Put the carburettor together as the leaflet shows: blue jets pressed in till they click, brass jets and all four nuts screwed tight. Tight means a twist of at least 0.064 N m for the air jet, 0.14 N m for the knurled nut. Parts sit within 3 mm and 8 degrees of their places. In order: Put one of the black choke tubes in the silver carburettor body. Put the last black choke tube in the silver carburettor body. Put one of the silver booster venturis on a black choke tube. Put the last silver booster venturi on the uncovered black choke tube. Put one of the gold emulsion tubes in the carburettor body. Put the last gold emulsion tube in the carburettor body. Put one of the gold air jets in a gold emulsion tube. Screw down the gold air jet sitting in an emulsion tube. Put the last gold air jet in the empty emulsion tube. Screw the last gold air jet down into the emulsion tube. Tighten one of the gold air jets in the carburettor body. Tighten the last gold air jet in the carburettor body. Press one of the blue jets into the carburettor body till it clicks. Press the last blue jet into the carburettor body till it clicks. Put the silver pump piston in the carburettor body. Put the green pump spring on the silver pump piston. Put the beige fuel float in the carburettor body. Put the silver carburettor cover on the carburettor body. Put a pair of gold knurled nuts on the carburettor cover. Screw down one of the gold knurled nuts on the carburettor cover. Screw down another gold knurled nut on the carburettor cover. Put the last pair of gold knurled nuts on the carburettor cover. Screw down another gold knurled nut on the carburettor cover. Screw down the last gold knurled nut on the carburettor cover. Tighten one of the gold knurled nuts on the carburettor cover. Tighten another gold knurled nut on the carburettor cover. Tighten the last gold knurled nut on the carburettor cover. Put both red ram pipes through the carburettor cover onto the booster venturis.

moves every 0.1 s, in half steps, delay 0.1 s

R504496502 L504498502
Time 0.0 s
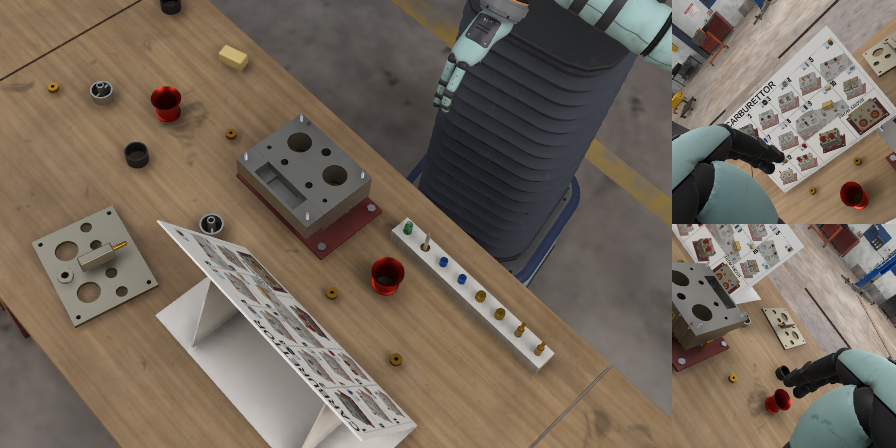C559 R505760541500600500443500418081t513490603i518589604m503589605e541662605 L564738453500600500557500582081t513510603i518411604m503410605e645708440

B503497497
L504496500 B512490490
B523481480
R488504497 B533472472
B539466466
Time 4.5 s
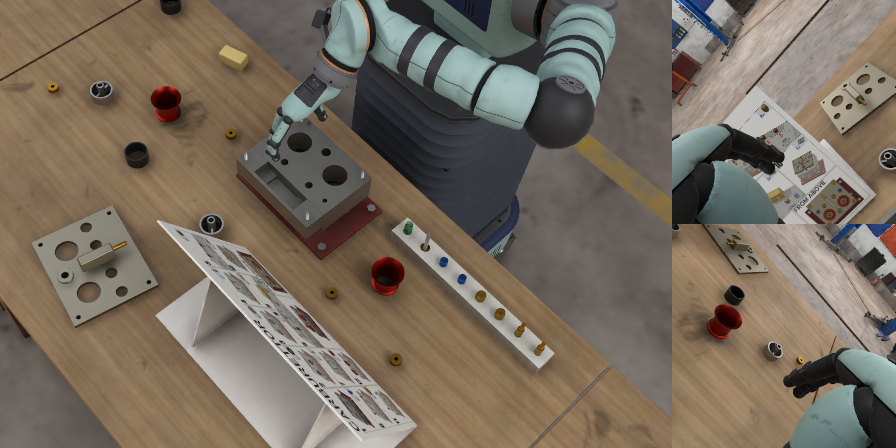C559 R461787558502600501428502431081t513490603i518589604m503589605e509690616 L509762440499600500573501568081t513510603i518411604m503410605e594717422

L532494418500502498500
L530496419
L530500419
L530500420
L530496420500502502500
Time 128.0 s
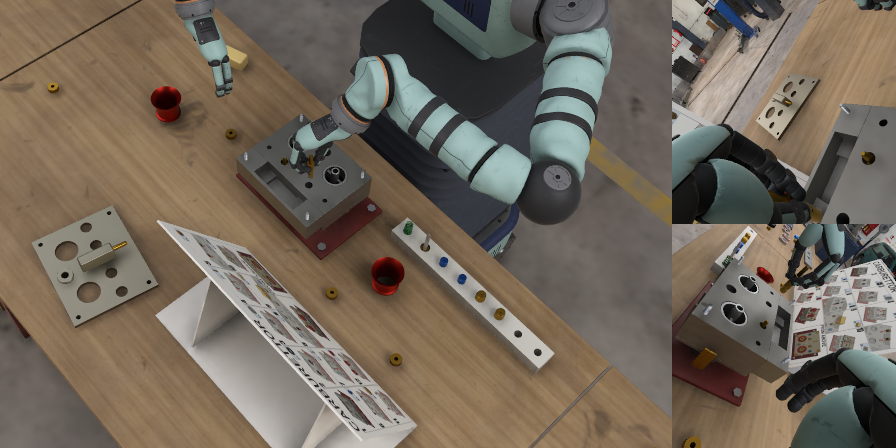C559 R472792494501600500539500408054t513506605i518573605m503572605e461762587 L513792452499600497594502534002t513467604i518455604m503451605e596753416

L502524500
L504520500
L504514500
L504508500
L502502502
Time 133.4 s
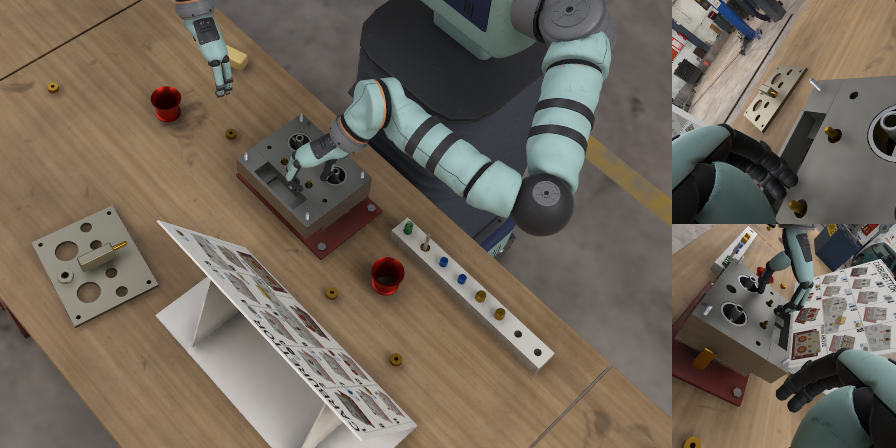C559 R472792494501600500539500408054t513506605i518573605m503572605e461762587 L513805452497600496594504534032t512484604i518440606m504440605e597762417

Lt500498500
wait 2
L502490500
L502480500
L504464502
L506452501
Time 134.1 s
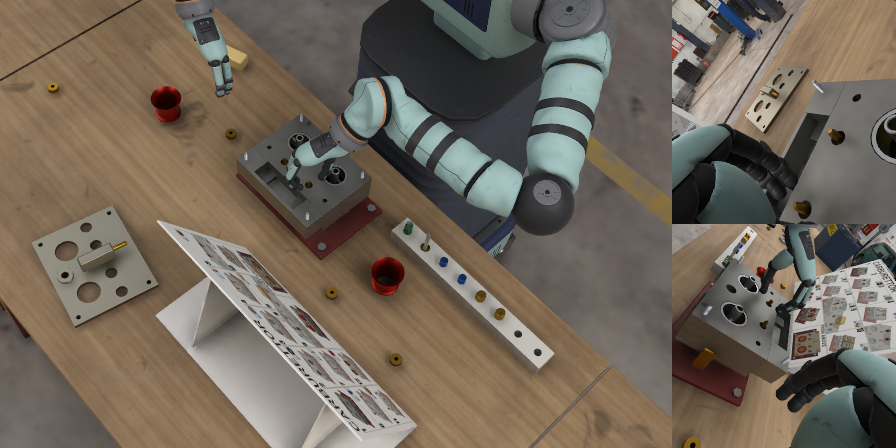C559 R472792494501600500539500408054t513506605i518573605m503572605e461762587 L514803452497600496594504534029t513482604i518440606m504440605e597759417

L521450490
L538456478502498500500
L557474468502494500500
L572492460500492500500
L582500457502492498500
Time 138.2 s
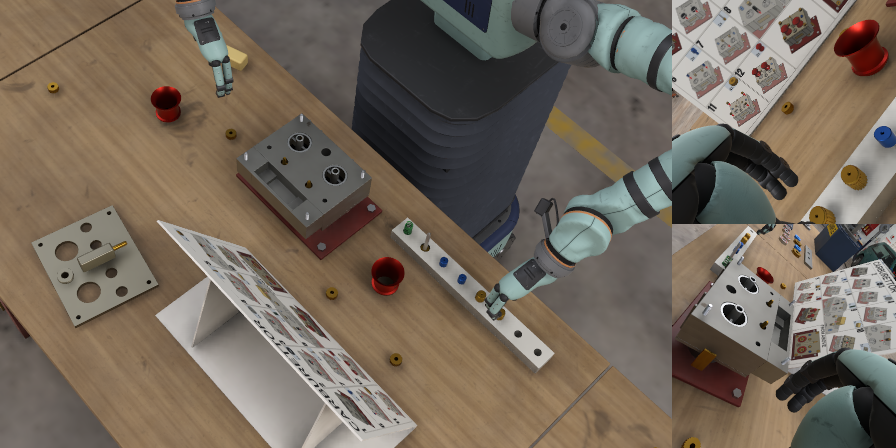C559 R472792494501600500539500408054t513506605i518573605m503572605e461762586 L594815403500600500582500557030t513482604i518439606m504440605e664723437

Lt500524500i496478500m501521468
Lt500523498i496480497m500514467
Li498487497m500504478
Li498494498m501501490
Lm501501494
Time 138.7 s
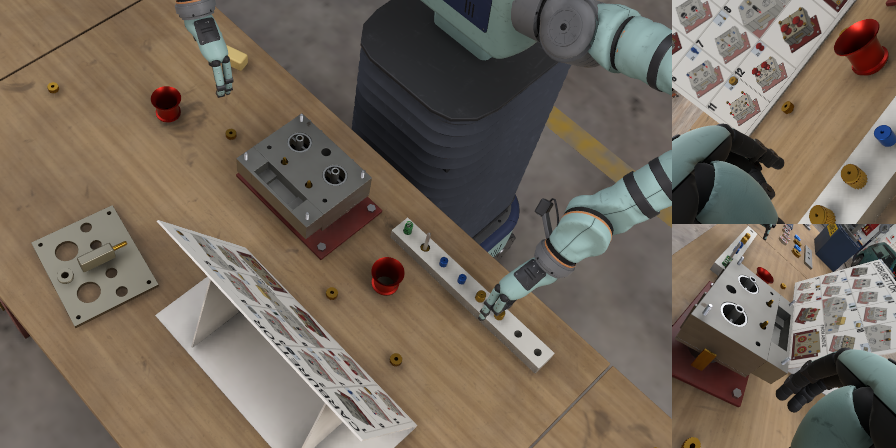C559 R472792494501600500539500408054t513506605i518573605m503572605e461762586 L594815403500600500582500557059t512509604i514412604m505462567e664722437

hold
L500500502t500495501i499505501
L500506502t500489501i499510501m500500499
L502512502498500500500t500487501i500511501
L502518500t500487500i500513500
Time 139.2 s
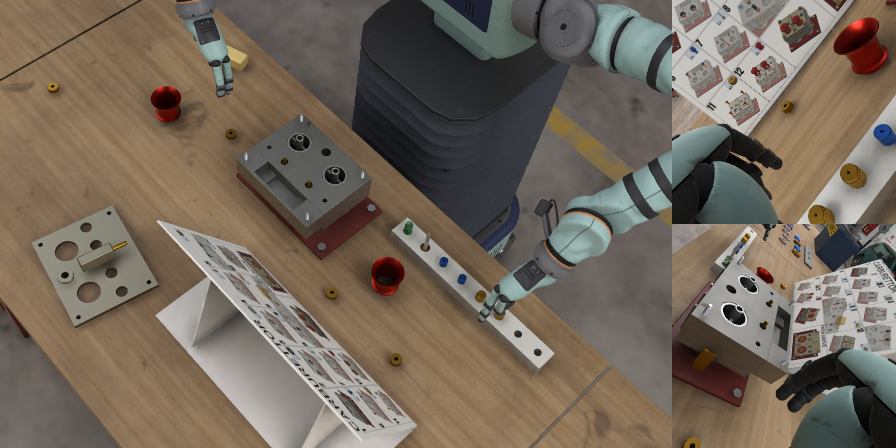C559 R472792494501600500539500408054t513506605i518573605m503572605e461762586 L594816403500600500582500557050t513503604i512419605m505463563e664724436

L502520500t500488500i500512500
L502520500t500488500i500512500
L502518500t500487500i500512500
L500514502t500496500i500504500m500500499
L500508504t500502500i500501500m499500500
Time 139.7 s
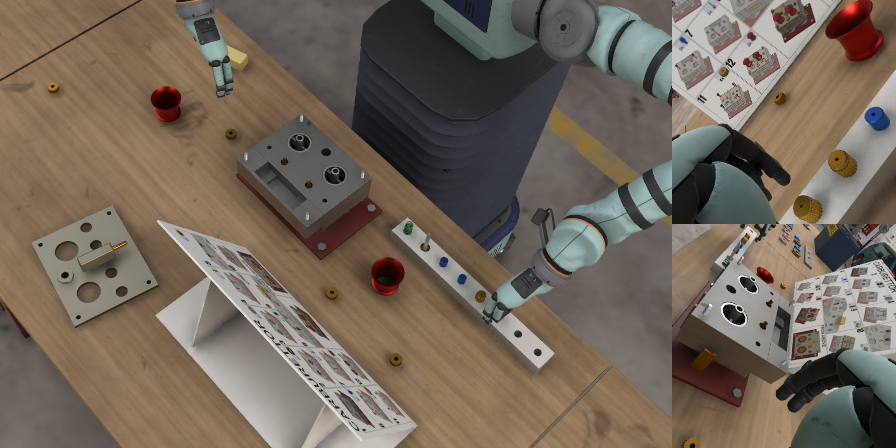C559 R472792494501600500539500408054t513506605i518573605m503572605e461762586 L594822402500600500582501557023t513485605i513437605m505463562e663727433

L500504502t500499500i500503500m499500500
Lt500497500m500500501
L500498502
Lt500496499i500504499m501500500
Lt501491498i501509498m500500498
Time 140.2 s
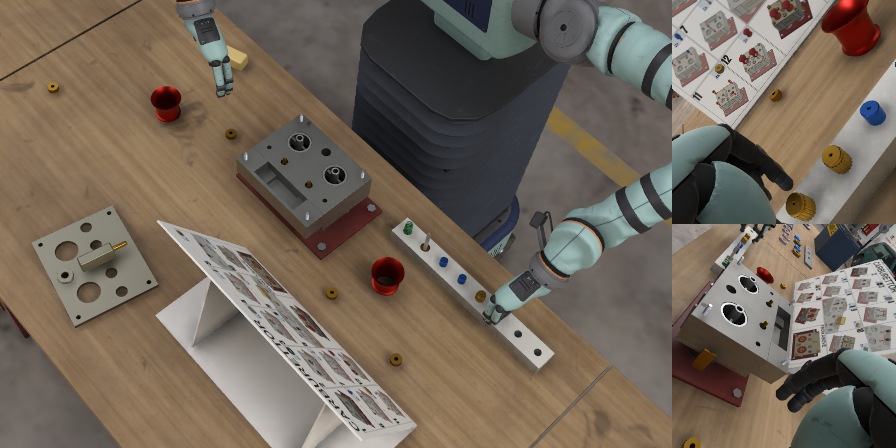C559 R472792494501600500539500408054t513506605i518573605m503572605e461762586 L594824402500600500582501557019t513483605i513440605m505464563e662728433

Lt500499500i500502500m500500499
Lt500500501m500500501
L500498504t499499501i499501501m500500501
Lt500496500
Lt500495500i500504500
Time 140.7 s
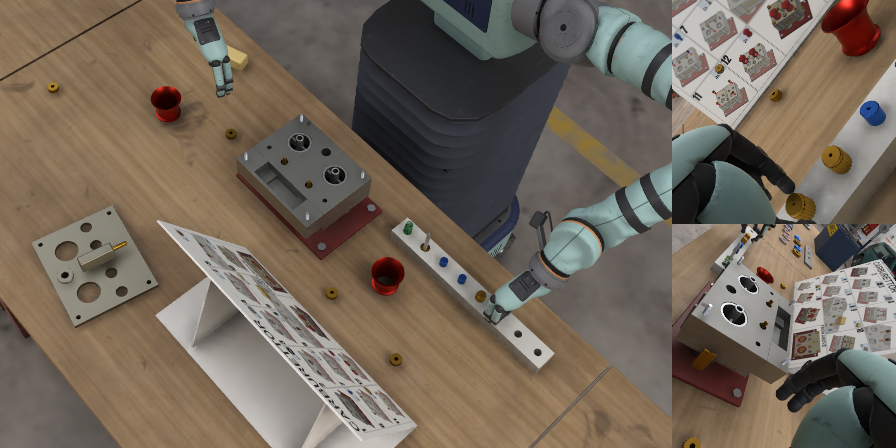C559 R472792494501600500539500408054t513506605i518573605m503572605e461762586 L594824402500600500582501557014t513480605i513444605m505464562e662728433

Lt500495500i500505500
Lt500496500i501505500
Lt500496500i501505500
Lt500499500i500502500
Lt500495499i500505499
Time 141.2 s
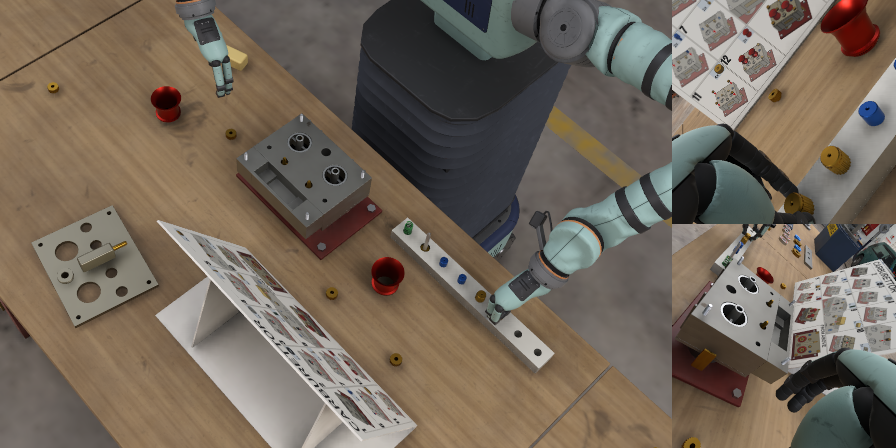C559 R472792494501600500539500408054t513506605i518573605m503572605e461762586 L594824402500600500582501557006t513475605i513449606m505464562e662728433

Lt501491497i501509497m500500498
Lt501488496i502512495m500500497
hold
Lt501487496i502512496m500500497
Lm500500497
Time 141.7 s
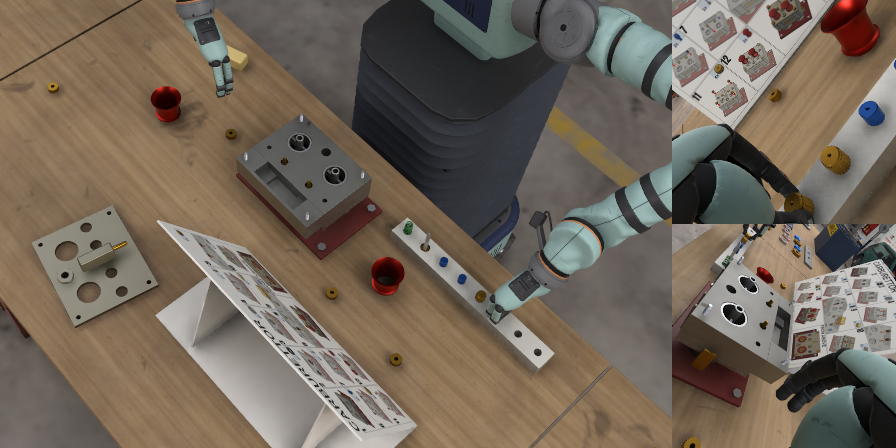C559 R472792494501600500539500408054t513506605i518573605m503572605e461762586 L594824402500600500582501557004t513473604i513450605m505463560e662728433

hold
L500492502m500500497
L500486502
L500480504
L502474504m500500498
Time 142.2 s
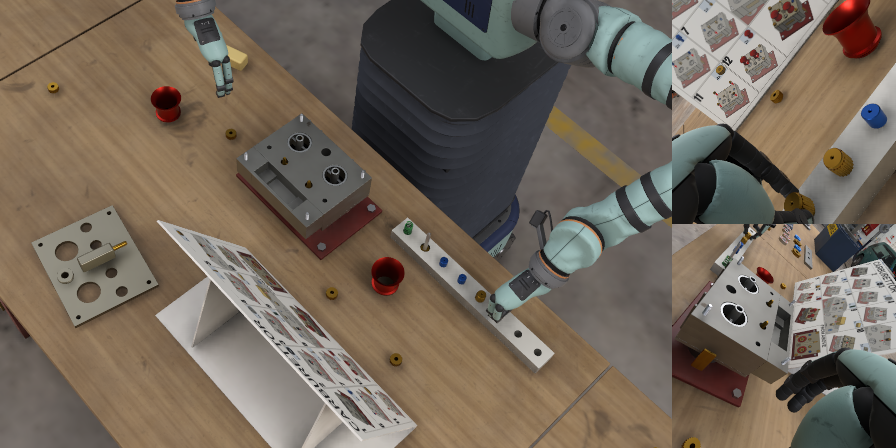C559 R472792494501600500539500408054t513506605i518573605m503572605e461762586 L594822402500600499582501557004t513473604i513450605m505463556e663727434

L502468502
L500464502
L498454502m500499498
L498440502
L498424502
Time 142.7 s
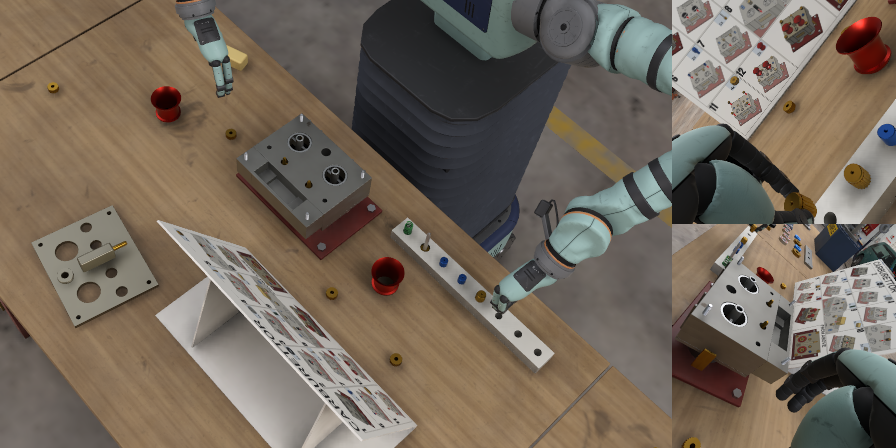C559 R472792494501600500539500408054t513506605i518573605m503572605e461762586 L594812402500600499582501557004t513473604i513450605m506463553e665720439

L497412506e512460537
L482414516
L459430530500502502500
L438454543502506500500
L425478550502508500500
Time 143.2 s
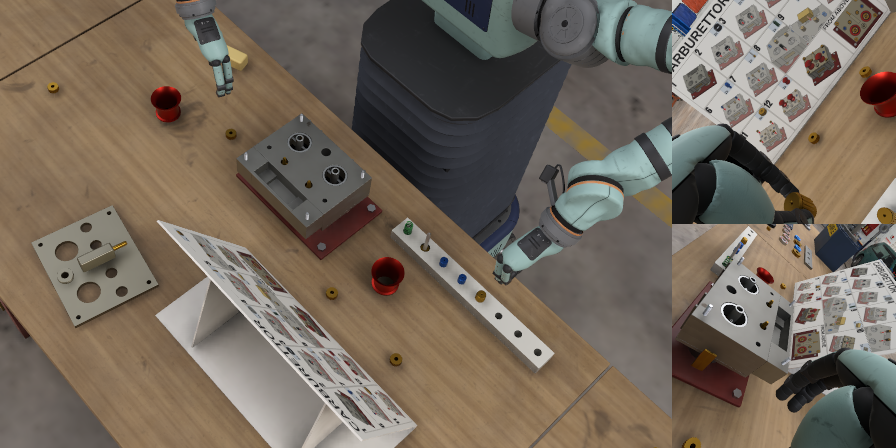C559 R472792494501600500539500408054t513506605i518573605m503572605e461762586 L587792407499600499583501556004t513473604i513450605m506462553e666714444

L419492555500506500500
L419492555500506502500
L419492555500506502500
L419496555500508502500
L419498553500508502500
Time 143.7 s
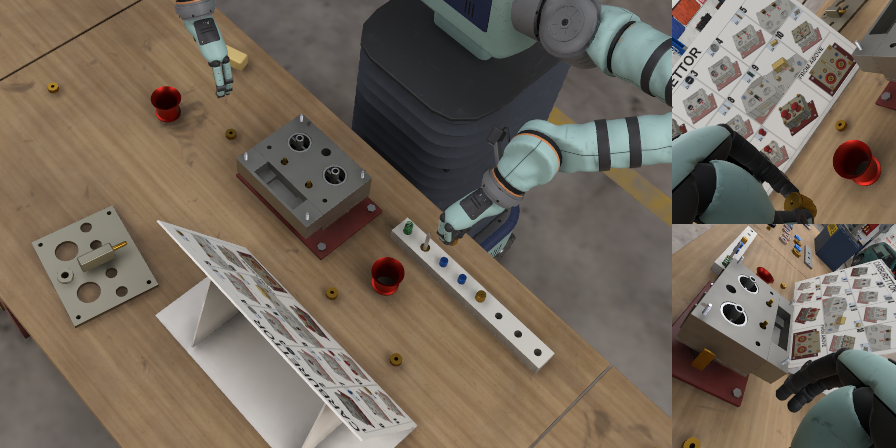C559 R472792494501600500539500408054t513506605i518573605m503572605e461762586 L565790421500600500586500551004t513473604i513450605m506462553e655730427

L421498550500506500500
L421498550500506500500e402558450
L419498553498508500500
L419498557498508502500
L422498562500506502500
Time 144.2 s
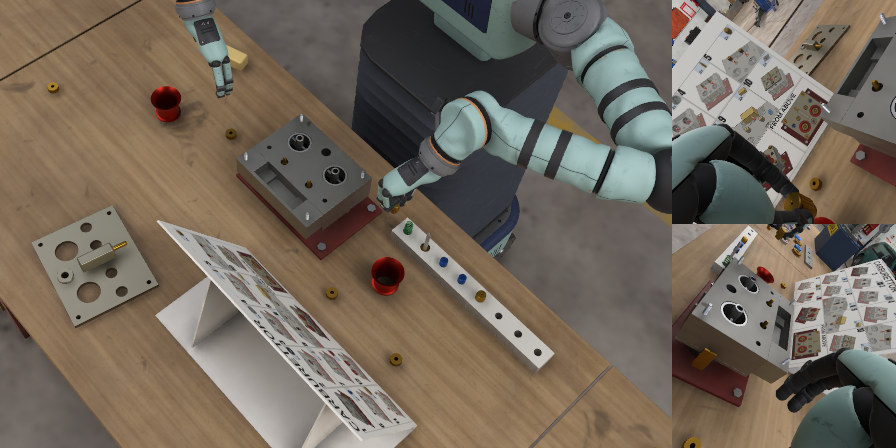C559 R472792494501600500539500408054t513506605i518573605m503572605e461762586 L542790435500600500590500545004t513473604i513450605m506462553e628746414

L424498564500506500500
L424498562500508500500
L424498558500508502500
L427498554500506502500
L431498547500506502500
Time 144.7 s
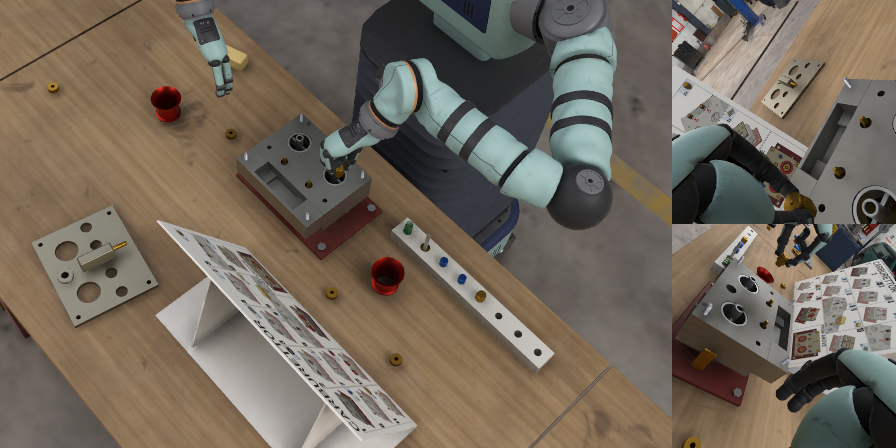C559 R472792494501600500539500408054t513506605i518573605m503572605e461762586 L520790452500600500592500539004t513473604i513450605m506462553e598751415

L432498543500506502500
L441498536500506502500
L453500529
L468508519500502502500
L483518512500502502500
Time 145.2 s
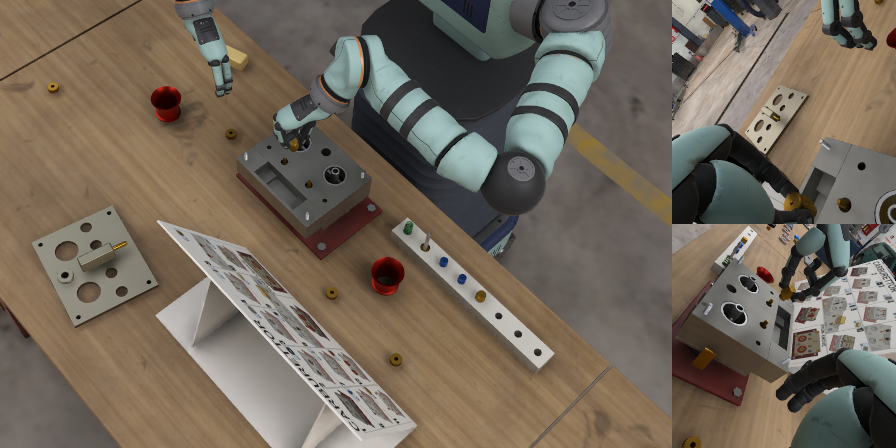C559 R472792494501600500539500408054t513506605i518573605m503572605e461762587 L504791462500600500594500535004t513473604i513450605m506462553e582753421

L494522505
L502520502
L504514500
L504508500
hold
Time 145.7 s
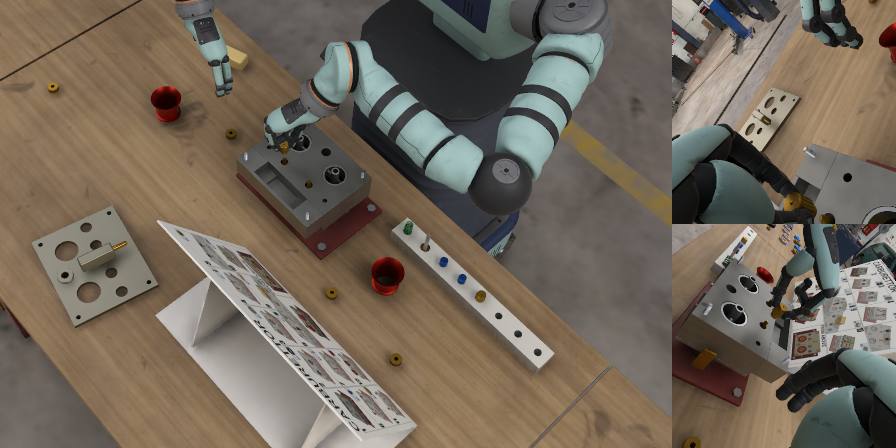C559 R472792494501600500539500408054t513506605i518573605m503572605e461762587 L502797463499600500594501534004t513473604i513450605m506462553e581757422

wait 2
L502498500
hold
L502500502
L504502502
L504504500
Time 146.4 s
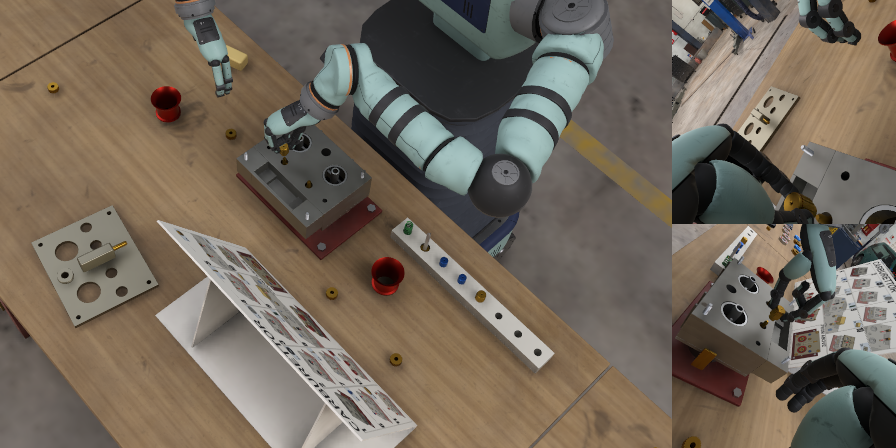C559 R472792494501600500539500408054t513506605i518573605m503572605e461762587 L502798463499600500594501534004t513473604i513450605m506462553e581758422

L504506498
L504506498
L504504498
L502504500
L502504500
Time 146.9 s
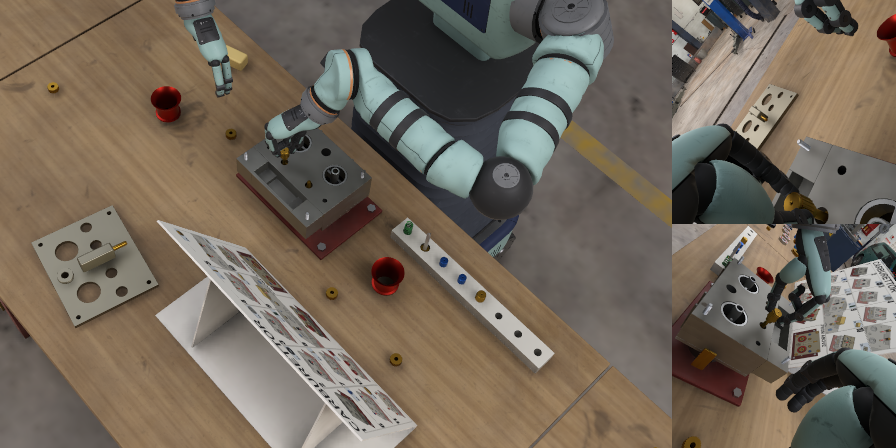C559 R472792494501600500539500408054t513506605i518573605m503572605e461762587 L502800462499600500594501534004t513473604i513450605m506462553e582760422

L504504500
L504504500
L504504502
L502504502
L502506502
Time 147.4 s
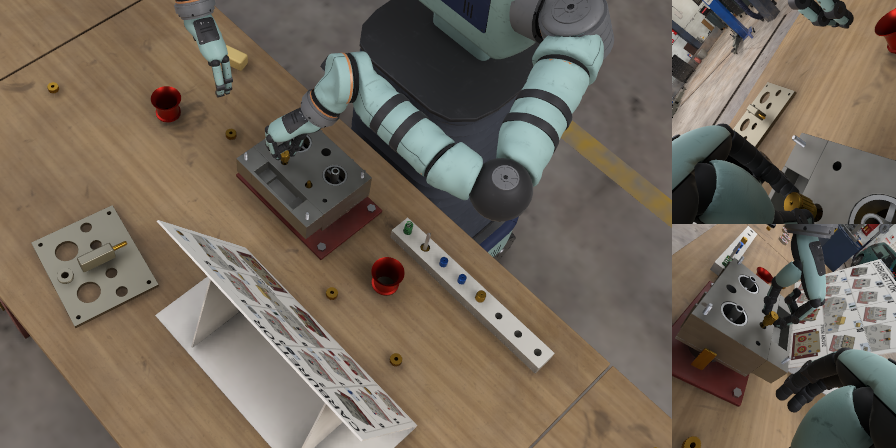C559 R472792494501600500539500408054t513506605i518573605m503572605e461762587 L503802462499600500594501534004t513473604i513450605m506462553e582761422

L504506500
L504504500
L502504500
L502504500
L502496500
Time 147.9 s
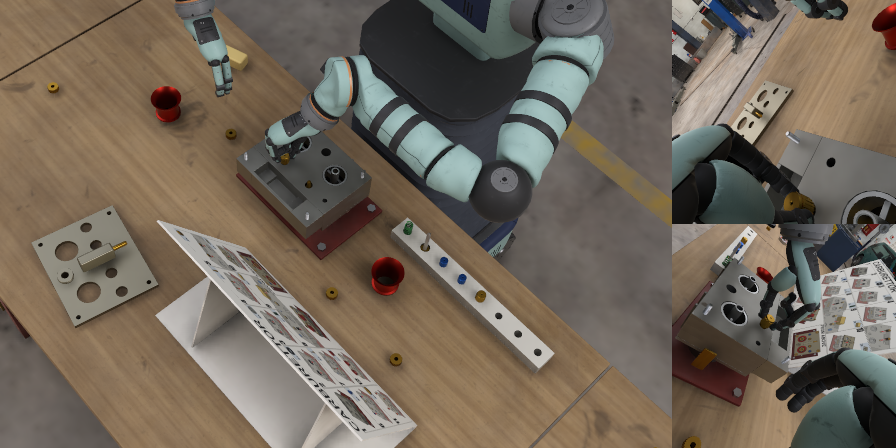C559 R472792494501600500539500408054t513506605i518573605m503572605e461762587 L503804462499600500594501534004t513473604i513450605m506462553e582762422

L504496500
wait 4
Lt501489497i502511497
Lt501497499i501503499m500500501
Lt500505500i500496500m500500502
hold
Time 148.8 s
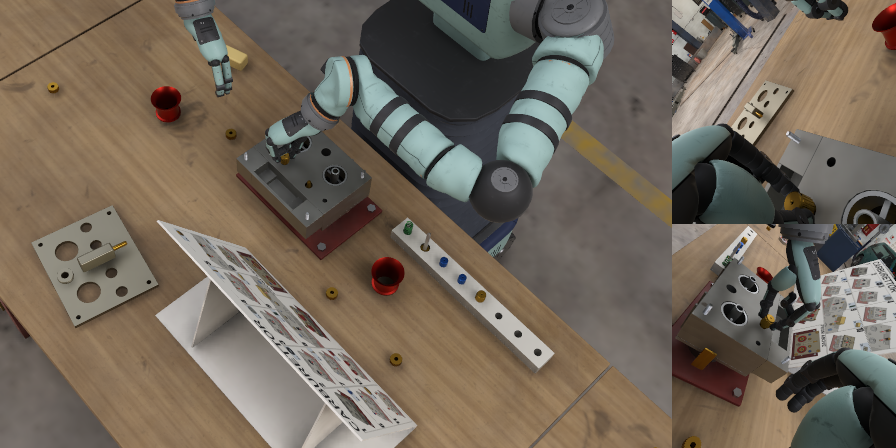C559 R472792494501600500539500408054t513506605i518573605m503572605e461762587 L503804462499600500594501534006t514474604i514449606m506462553e582762422

Lt500504500i499497500m500500502
Lm500500502
Lt501501500
Lt501499500i500501500m500500502
Lt501494499i501506499
Lt500488498i501511498
Lt500486497i502514497m500500501
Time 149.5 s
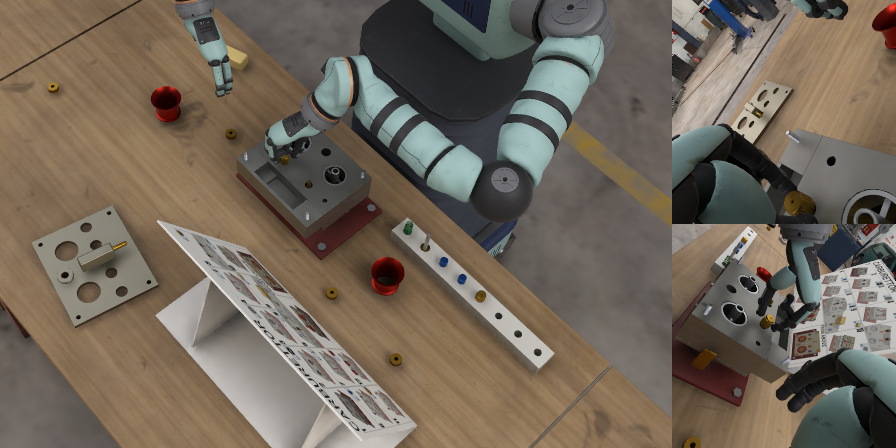C559 R472792494501600500539500408054t513506605i518573605m503572605e461762587 L503804462499600500594501534007t514475604i513448605m506462557e583762422

Lt497489497
Li502512496
Lt498489497i503512496
Lt498488497i503513495
Lt498487497i503513496
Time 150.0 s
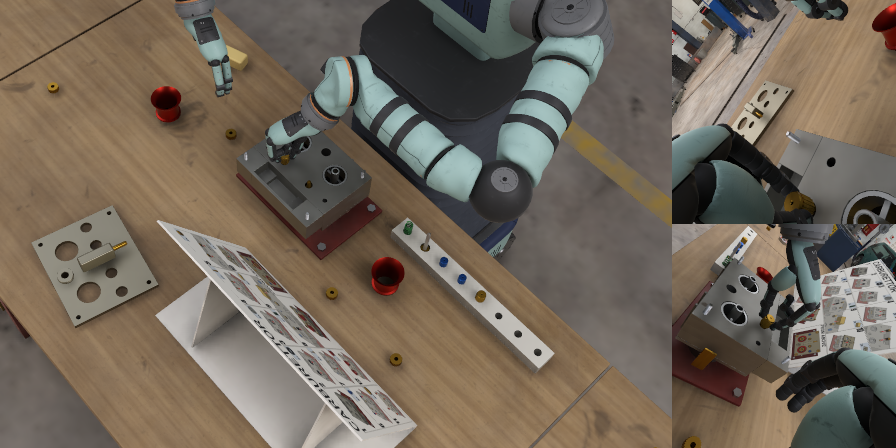C559 R472792494501600500539500408054t513506605i518573605m503572605e461762587 L503804462499600500594501534004t512473604i514450606m506462558e582762422

Li503513496m500500501
Lt499486497
Li501514495
hold
Lt497499500i502502499
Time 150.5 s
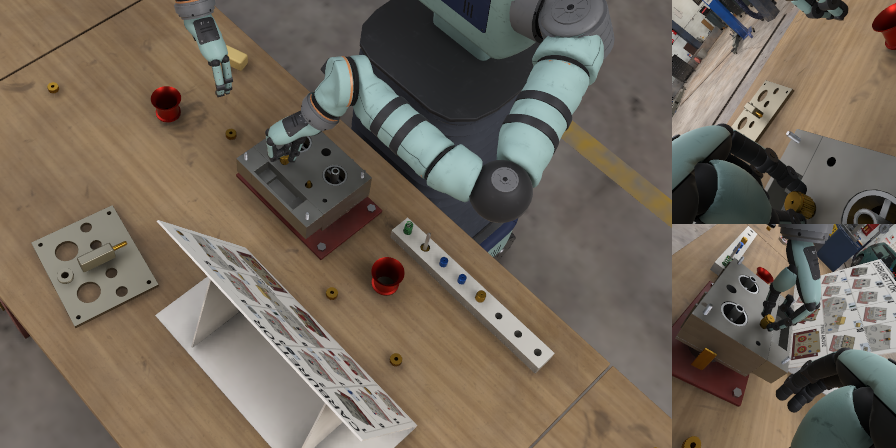C559 R472792494501600500539500408054t513506605i518573605m503572605e461762587 L503804462499600500594501534000t506470604i521452606m506462558e582762422

Lt495502500i503499500
Li503498500
Lt500504500i499496500
Lt506506500i494495500
Lt511506500i490495500
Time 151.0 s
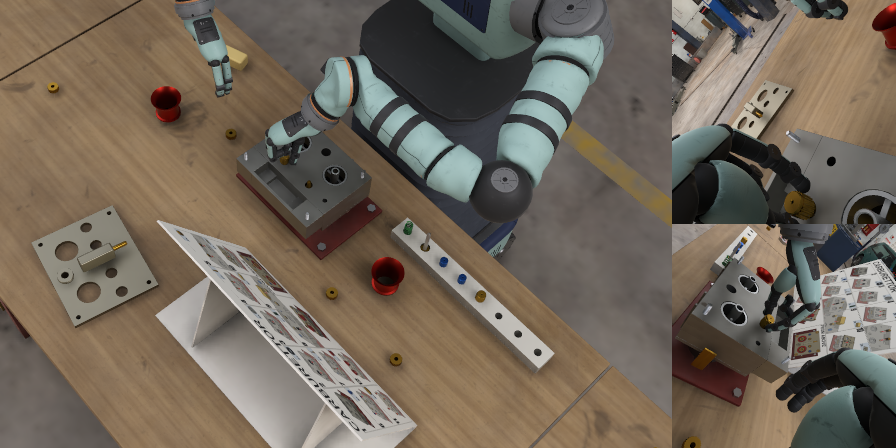C559 R472792494501600500539500408054t513506605i518573605m503572605e461762587 L503804462499600500594501534003t502472604i523450606m506462558e583762422

Lt511504500i490497500
Lt507499499i494502499
Lt504492498i499509498
Lt501487497i502514497
Lt498488498i502513497
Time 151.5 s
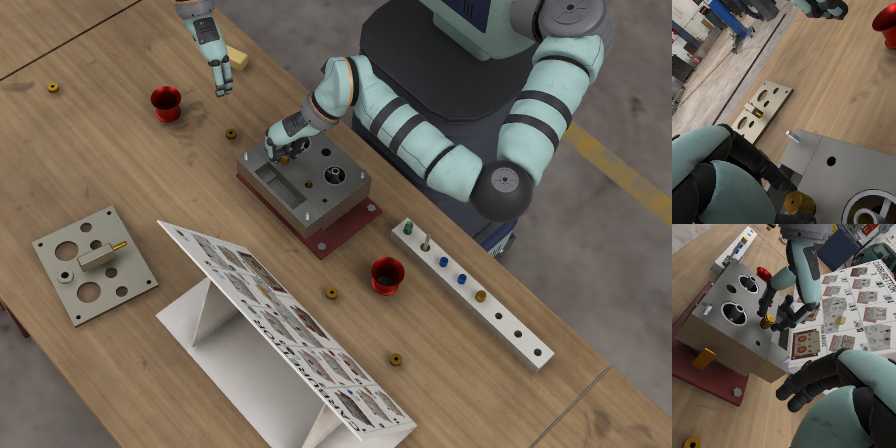C559 R472792494501600500539500408054t513506605i518573605m503572605e461762587 L503804462499600500594501534005t514473604i513449605m506462558e583762422

Lt498489497
Lt498489497i502512496
Lt499488497
Lt498488497i503513496
Lt498487497i503513496
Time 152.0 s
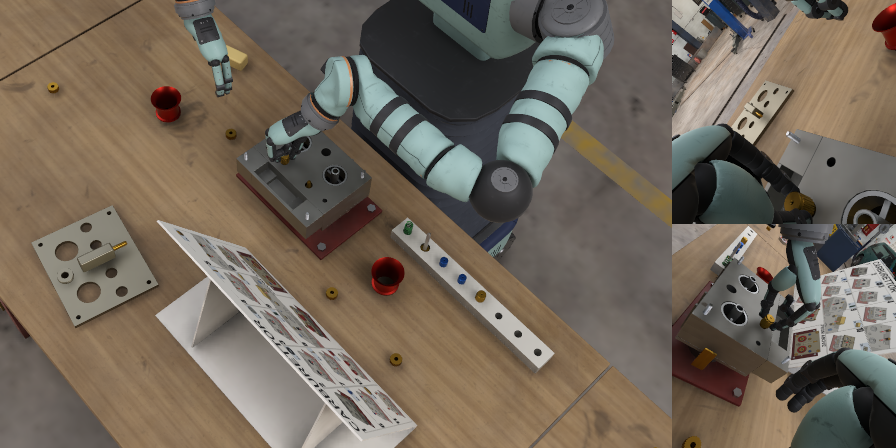C559 R472792494501600500539500408054t513506605i518573605m503572605e461762587 L503804462499600500594501534004t511472604i514449606m506462558e582762422

Li503513496
Lt500486497i502514496
Li501514495
Lt497497500i503503499
Lt495500499i504501499
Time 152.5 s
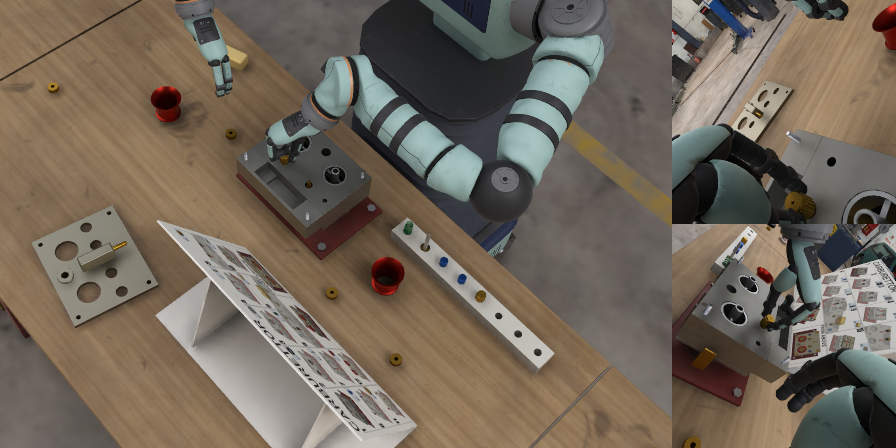C559 R472792494501600500539500408054t513506605i518573605m503572605e461762587 L503804462499600500594501534000t506470605i521452606m506462558e583762422

Lt495502499i504499499
Lt498503499i501498499
Lt503506500i496495500
Lt509506500i491494500
Lt511505500i489496500
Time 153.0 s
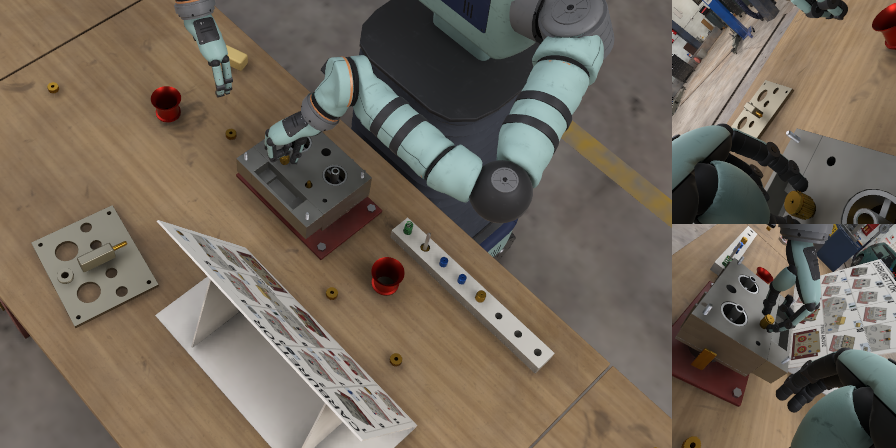C559 R472792494501600500539500408054t513506605i518573605m503572605e461762587 L503804462499600500594501534007t505475604i520448605m506462558e583762422

Lt509501500i493500500
Lt505494499i497506499
Lt502488498i501512498
Lt501486497i502514497
Lt498489498
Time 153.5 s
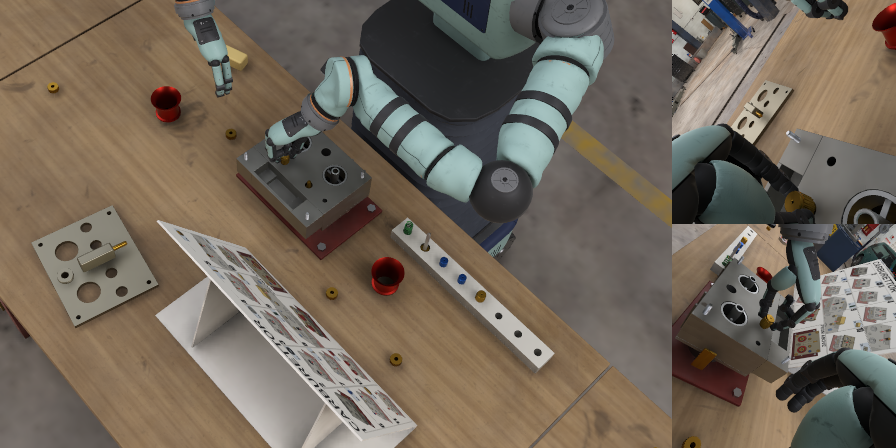C559 R472792494501600500539500408054t513506605i518573605m503572605e461762587 L503804462499600500594501534004t514473604i514449606m506462558e583762422

Lt498489497i502512496
Lt498489497
Lt498488496i502513495
Li503513496
Lt499487497
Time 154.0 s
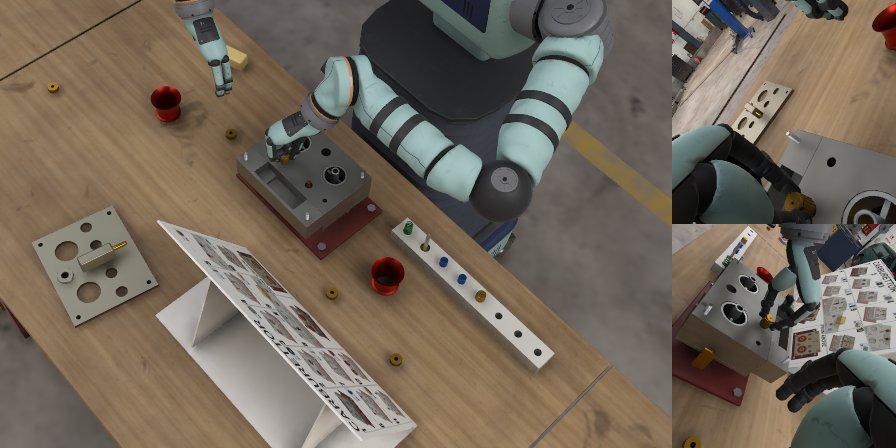C559 R472792494501600500539500408054t513506605i518573605m503572605e461762587 L503804462499600500594501534003t511472604i516450606m506462558e582762422

Lt499486497i502513496
Li500513495
Li499513495
Lt496499500i503502499
Lt495502500i505499500
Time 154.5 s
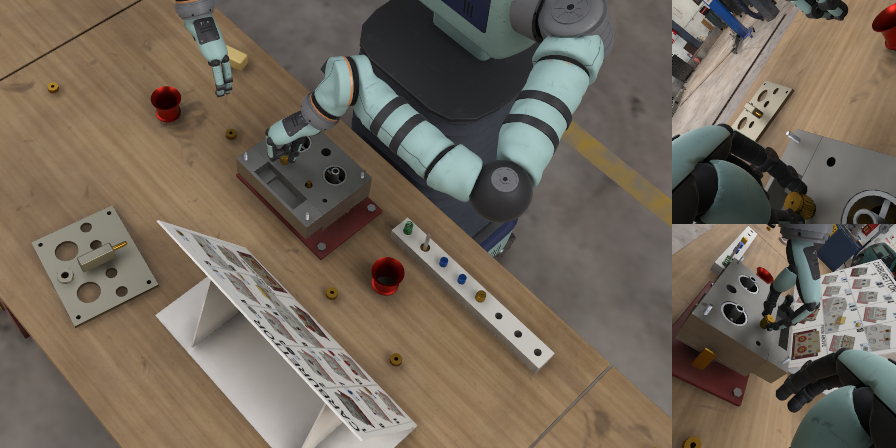C559 R472792494501600500539500408054t513506605i518573605m503572605e461762587 L503804462499600500594501534000t505470604i521452606m506462558e582762422

Li503498500
Lt501505500i499496500
Lt507506500i493495500
Lt511506500i489495500
Lt510502500i491498500
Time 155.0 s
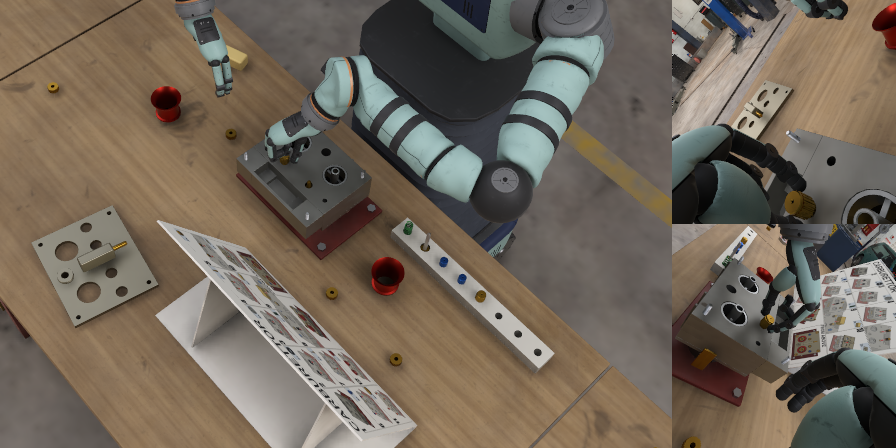C559 R472792494501600500539500408054t513506605i518573605m503572605e461762587 L503804462499600500594501534008t508475604i518447606m506462558e583762422

L502498500t506497499i495503499
Lt503490498i500510498
Lt501486497i501514497
Lt498488497i502513497
Li502512496
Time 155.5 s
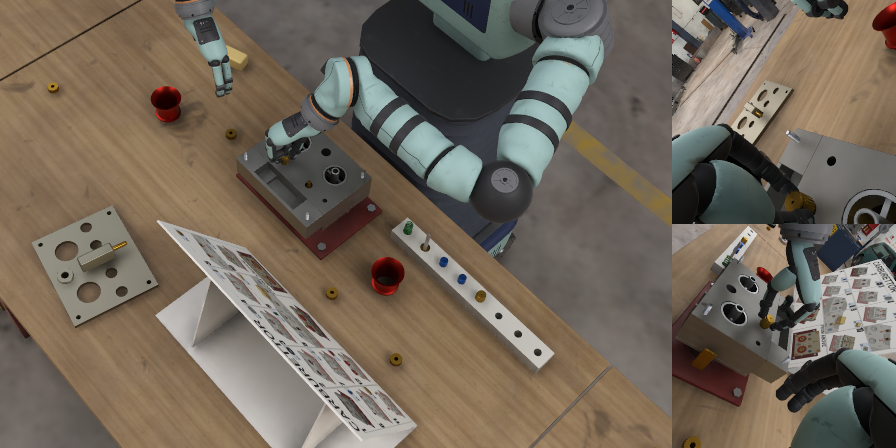C559 R472792494501600500539500408054t513506605i518573605m503572605e461762587 L503804462499600500594501534004t513473604i513450606m506462558e583762422

hold
Lt499488497i503512496
Lt498487497i503512496
Li503513496
Lt499486497
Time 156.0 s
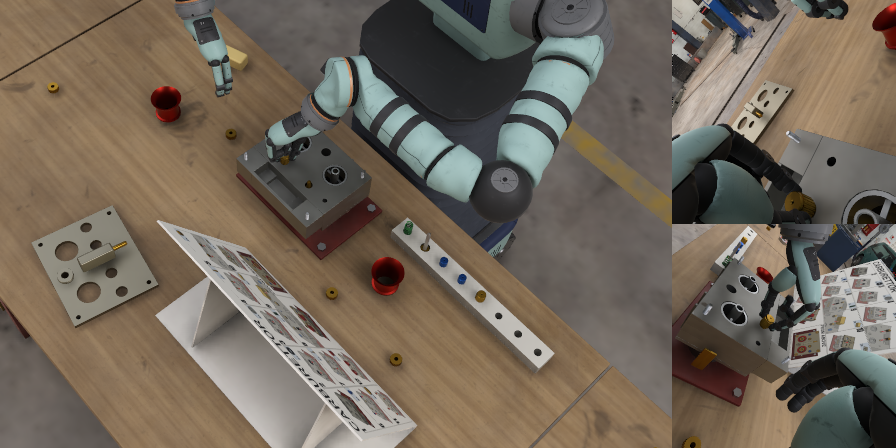C559 R472792494501600500539500408054t513506605i518573605m503572605e461762587 L503804462499600500594501534003t510472605i517450606m506462558e583762422

Li501514496
hold
Lt497498499i503503499
Lt495501500i504500499
Lt495502500i504499499
